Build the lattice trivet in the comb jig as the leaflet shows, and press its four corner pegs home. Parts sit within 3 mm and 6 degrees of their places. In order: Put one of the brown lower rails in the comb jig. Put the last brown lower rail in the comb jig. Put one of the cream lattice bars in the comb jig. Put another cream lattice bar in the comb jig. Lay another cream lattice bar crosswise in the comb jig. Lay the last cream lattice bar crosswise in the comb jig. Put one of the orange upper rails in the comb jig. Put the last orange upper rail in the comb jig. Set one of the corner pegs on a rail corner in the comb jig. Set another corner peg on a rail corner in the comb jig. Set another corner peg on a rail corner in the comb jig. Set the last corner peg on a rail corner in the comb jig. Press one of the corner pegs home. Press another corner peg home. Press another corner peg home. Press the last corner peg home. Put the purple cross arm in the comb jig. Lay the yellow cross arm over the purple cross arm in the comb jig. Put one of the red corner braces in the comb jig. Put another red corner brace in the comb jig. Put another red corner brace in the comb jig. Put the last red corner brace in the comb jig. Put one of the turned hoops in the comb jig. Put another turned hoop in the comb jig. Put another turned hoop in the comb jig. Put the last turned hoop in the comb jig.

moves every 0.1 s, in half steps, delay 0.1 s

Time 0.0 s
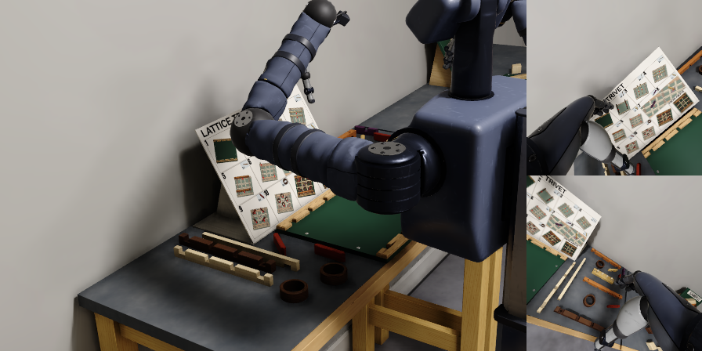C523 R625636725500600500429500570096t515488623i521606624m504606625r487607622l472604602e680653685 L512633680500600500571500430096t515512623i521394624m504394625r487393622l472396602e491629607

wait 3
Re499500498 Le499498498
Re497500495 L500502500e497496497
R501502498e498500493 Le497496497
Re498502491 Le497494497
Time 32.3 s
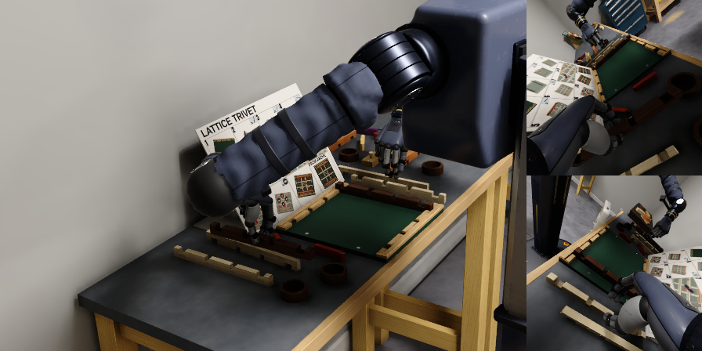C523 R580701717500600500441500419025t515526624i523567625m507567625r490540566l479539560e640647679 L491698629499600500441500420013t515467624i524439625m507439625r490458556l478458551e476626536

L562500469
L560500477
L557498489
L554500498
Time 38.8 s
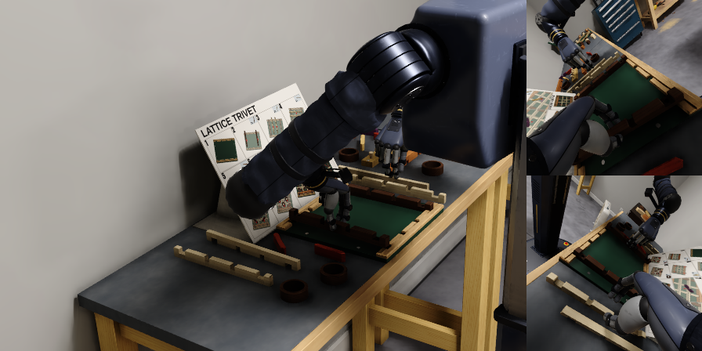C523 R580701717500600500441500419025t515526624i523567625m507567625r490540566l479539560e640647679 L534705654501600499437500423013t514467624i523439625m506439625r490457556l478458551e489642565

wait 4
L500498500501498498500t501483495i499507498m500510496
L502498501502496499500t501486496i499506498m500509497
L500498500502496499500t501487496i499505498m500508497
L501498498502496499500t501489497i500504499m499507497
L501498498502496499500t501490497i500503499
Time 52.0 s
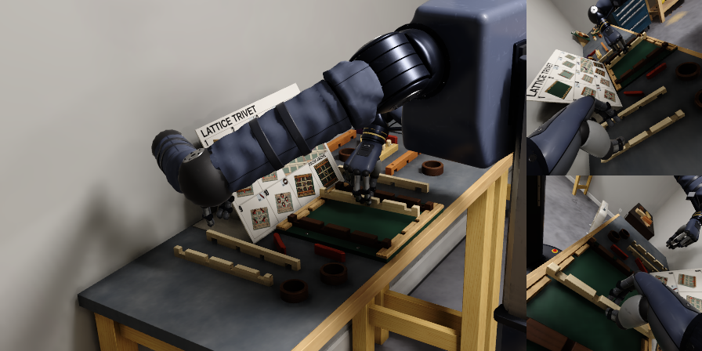C523 R556703683500600500441500419007t515535624i524558626m506558625r490543556l478542551e634658665 L467683627500600500442500419026t515473624i524432625m506433625r490460566l479461560e473621536

R500500500t501509497m500496498
hold
Ri499496499
Rt501510497i499495499
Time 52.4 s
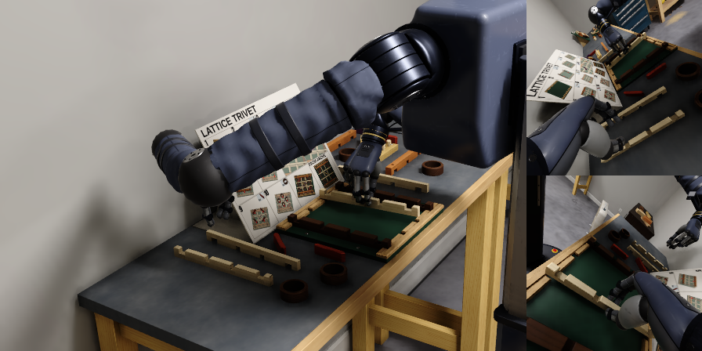C523 R556704683500600500441500419008t515535624i524558625m506558625r490543556l478542551e634658665 L467683628500600500442500419026t515473624i524432625m506433625r490460566l479461560e473621536

Rt502512497m500495498
R502500501501502502500i499494498
R502502501t501511497
R502504501501502502500t501509497
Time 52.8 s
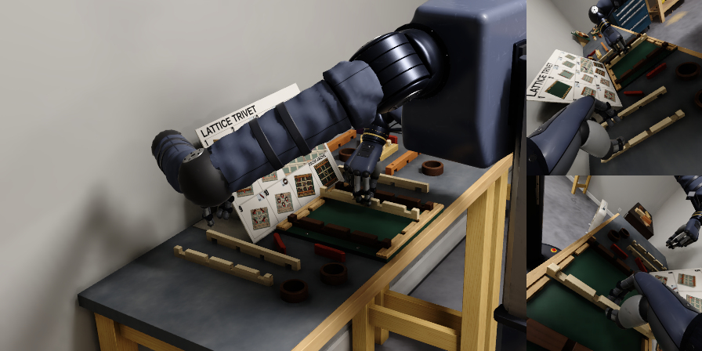C523 R556704683499600500440500420007t515535625i524558626m507558625r490543556l478542551e635658665 L467683628500600500442500419026t515473624i524432625m506433625r490460566l479461560e473621536

R502506499501504502500t501508497i499496498m499496498
R502506499501502502500t501507498i499496499m499497499r500500501l500500501
R502506501
R500506500t501510497i499495498m500496498
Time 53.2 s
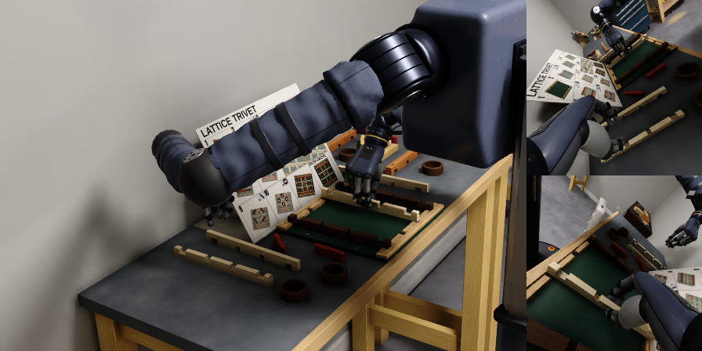C523 R557705683498600501439500421008t515535624i523558625m506558625r490543556l478542551e636658663 L467683628500600500442500419026t515473624i524432625m506433625r490460566l479461560e473621536

R500506500t501511497i499494498m500495498
R500504500t501510497i499495498r500500499
R501504498l501500499
R501504498
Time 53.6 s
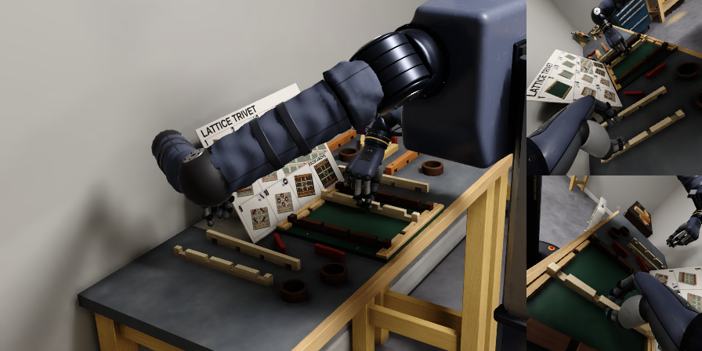C523 R557706683498600501439500421008t515535624i523558626m506558625r490543557l478542552e636658663 L467683628500600500442500419026t515473624i524432625m506433625r490460566l479461560e473621536

R500504500
R500504500
R500506500
R501506498
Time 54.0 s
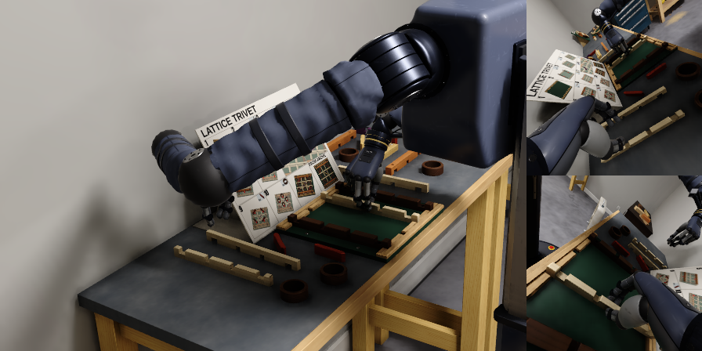C523 R556707683498600501439500421008t515535624i523558625m506558625r490543556l479542551e636659663 L467683628500600500442500419026t515473624i524432625m506433625r490460566l479461560e473621536

R501504498
hold
hold
R500502500
hold
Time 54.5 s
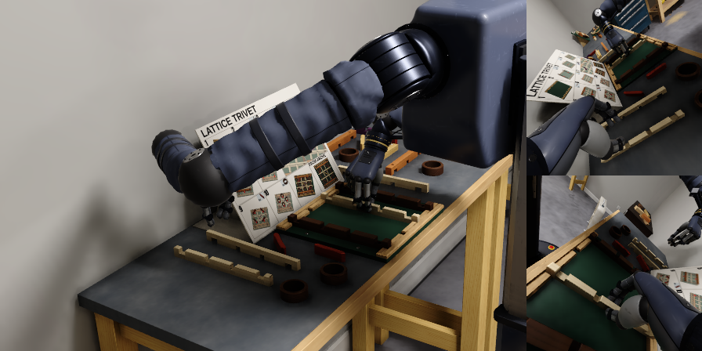C523 R556708683497600502439500421007t515535625i523557625m506558625r490543556l479542551e636659663 L467683627500600500442500419026t515473624i524432625m506433625r490460566l479461560e473621536

hold
Rt501505499i500498500m500498499
Rt501500500i500499500m500499500
Rt500498500i500502500m500502500
Rt500497500i500503500m500503500
Rt500497500i500504500m500504500
Rt500495500i500506500m500506500r500499502l500499501
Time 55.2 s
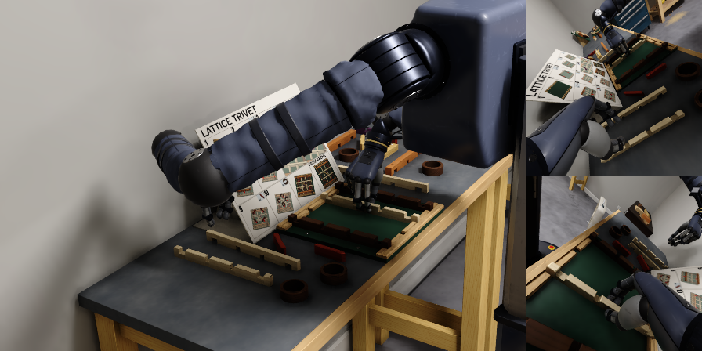C523 R556708683498600501439500421013t515532625i523560626m506560625r490543556l479542551e636659663 L467683627500600500442500419026t515473624i524432625m506433625r490460566l479461560e473621536

Rm500505500r500497503l501497503
Rr500498506l500498505
Rr500499504l500499503
Rr500500503l500500502
